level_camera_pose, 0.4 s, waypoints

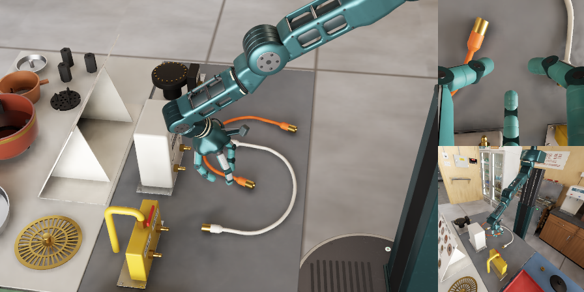R -22 1183 1125, 27 95 -18, -57 1 -82, 47, tips 0 -32 153, 27 16 152, -27 16 152. Base. Camera 2070, -2 69 72, 100 3 0
R494796531527595482443501418047t500500500i500500500m500500500 B500500500

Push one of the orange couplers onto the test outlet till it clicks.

R502799540536592485449505414047t500501500
